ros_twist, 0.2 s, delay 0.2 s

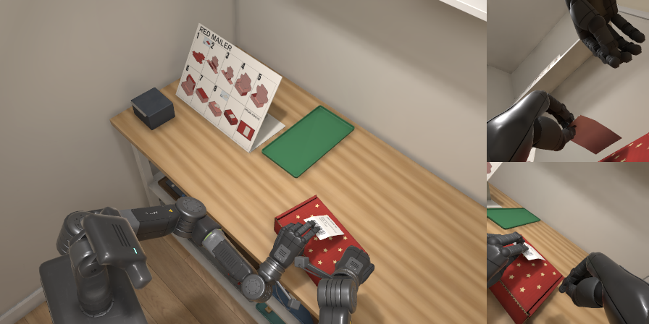R 614 -136 976, 18 22 -96, 89 37 25, 0, tips 14 56 119, 21 47 124, 4 51 125, -12 51 122, -28 53 109. L 617 4 949, 92 32 -22, -22 -4 -98, 0, tips 15 -42 123, 24 -52 125, 6 -54 125, -10 -43 56, -22 -42 51. Base. Camera 148 -468 2045, 30 55 -78, 88 -48 -1

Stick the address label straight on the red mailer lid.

right_twist: {linear: {x: 0.086, y: 0.103, z: -0.034}, angular: {x: -0.14, y: 0.14, z: 0.02}}
right_gripper: {position: 0.000}
right_thumb: {thumb_x: 0.000, thumb_y: 0.000, thumb_z: 0.000}
right_index: {index_x: 0.000, index_y: 0.000, index_z: 0.000}
right_middle: {middle_x: 0.000, middle_y: 0.000, middle_z: 0.000}
right_ring: {ring_x: 0.000, ring_y: 0.000, ring_z: 0.000}
right_little: {little_x: 0.000, little_y: 0.000, little_z: 0.000}
left_twist: {linear: {x: 0.001, y: 0.000, z: -0.025}, angular: {x: 0.00, y: 0.00, z: 0.00}}
left_gripper: {position: 0.000}
left_thumb: {thumb_x: 0.000, thumb_y: 0.000, thumb_z: 0.000}
left_index: {index_x: 0.000, index_y: 0.000, index_z: 0.000}
left_middle: {middle_x: 0.000, middle_y: 0.000, middle_z: 0.000}
left_ring: {ring_x: 0.000, ring_y: 0.000, ring_z: 0.000}
left_little: {little_x: 0.000, little_y: 0.000, little_z: 0.000}
cmd_vel: {linear: {x: 0.000, y: 0.000}, angular: {z: 0.00}}
